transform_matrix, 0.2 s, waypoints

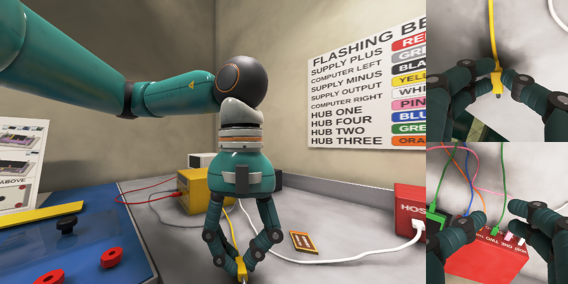R 447 -194 214, 0 0 -100, -21 98 0, 21, tips 0 -19 146, 12 19 147, -12 19 147. L 352 138 33, 0 0 -100, 48 -88 0, 5, tips 0 12 145, 12 -10 146, -12 -11 146. Base. Head 36 0. Camera 172 53 191, 81 59 0, 59 -81 0
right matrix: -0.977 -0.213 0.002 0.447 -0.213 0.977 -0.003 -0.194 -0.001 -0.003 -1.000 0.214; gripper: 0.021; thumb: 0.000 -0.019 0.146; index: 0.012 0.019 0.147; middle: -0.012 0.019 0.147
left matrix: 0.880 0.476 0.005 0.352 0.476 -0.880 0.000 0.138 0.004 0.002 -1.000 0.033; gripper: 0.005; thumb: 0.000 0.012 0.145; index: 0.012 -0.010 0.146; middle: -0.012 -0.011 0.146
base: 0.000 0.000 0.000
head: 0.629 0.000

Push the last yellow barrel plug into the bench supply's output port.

right index: 0.012 0.018 0.147; middle: -0.012 0.018 0.147
left matrix: 0.880 0.475 0.003 0.353 0.475 -0.880 0.001 0.138 0.003 0.001 -1.000 0.036; gripper: 0.000; thumb: 0.000 -0.006 0.136; index: 0.012 0.003 0.141; middle: -0.012 0.003 0.141
head: 0.627 0.000
